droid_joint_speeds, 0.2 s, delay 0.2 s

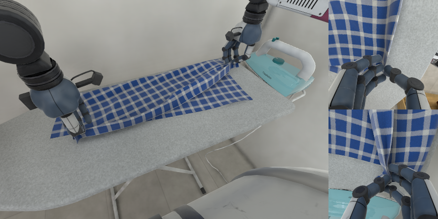R joints 126 65 74 79 -82 -92 2, 604 -496 939, 1 0 -100, 98 19 1, 0, tips 0 6 141, 23 19 145, 0 23 147, -23 0 143. L joints 118 31 88 111 101 90 -91, 509 83 941, 0 0 -100, -99 -14 0, 0, tips 0 11 143, 23 -12 144, 0 -6 148, -23 1 144. Torso joints 127. Camera 216 -30 1262, 61 -26 -75, -38 -92 0

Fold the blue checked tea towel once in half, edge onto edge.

[0.26, 0.23, 0.28, 0.38, -0.04, -0.20, 0.42, 1.00, 0.000, 0.000, 0.000, 0.000, 0.000, 0.000, 0.000, 0.000, 0.000, 0.000, 0.000, 0.000, 0.30, 0.03, 0.14, -0.10, 0.06, 0.20, -0.26, 1.00, 0.000, -0.006, 0.001, 0.000, 0.000, 0.000, 0.000, 0.000, 0.000, 0.000, 0.000, 0.000, 0.002]
